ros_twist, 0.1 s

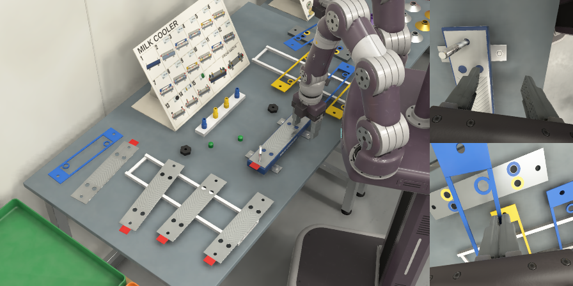R 253 -499 100, 0 0 -100, -81 59 0, 5. L 255 -48 62, 0 0 -100, -81 59 0, 64. Base. Camera 225 1334 1445, 15 -66 -73, -97 -23 0

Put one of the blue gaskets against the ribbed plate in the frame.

right_twist: {linear: {x: 0.018, y: 0.105, z: 0.008}, angular: {x: 0.00, y: 0.00, z: 0.00}}
right_gripper: {position: 0.000}
left_twist: {linear: {x: 0.066, y: 0.076, z: -0.006}, angular: {x: 0.01, y: 0.00, z: 0.09}}
left_gripper: {position: 0.064}
cmd_vel: {linear: {x: 0.001, y: -0.001}, angular: {z: 0.01}}
